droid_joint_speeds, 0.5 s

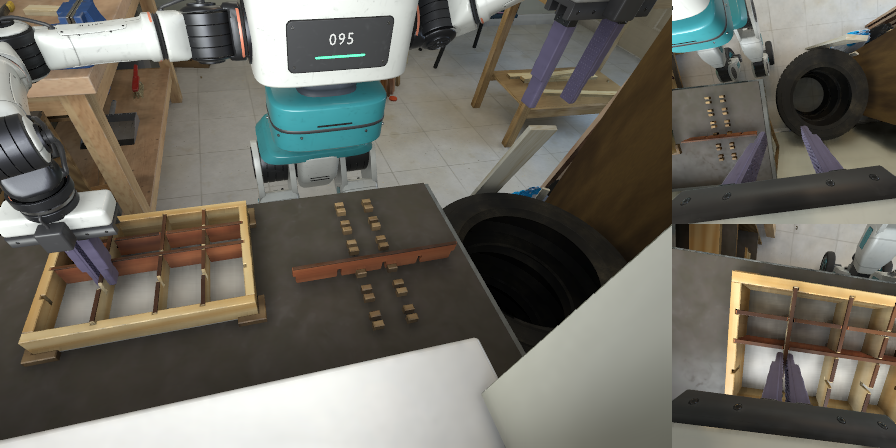R joints 105 80 -101 100 -87 93 -158, 412 -461 53, 0 -1 -100, 3 100 -1, 5. L joints 141 48 -108 93 -56 109 -134, 403 271 298, 1 0 -100, -1 100 0, 63. Torso joints 257. Base. Camera 823 -205 576, -63 21 -75, 26 96 5

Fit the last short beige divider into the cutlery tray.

[-0.05, 0.00, -0.02, 0.00, -0.02, -0.07, 0.00, 1.00, 0.00, -0.01, 0.00, -0.01, 0.00, 0.00, 0.00, 0.51, 0.000, 0.000, 0.000, 0.000]
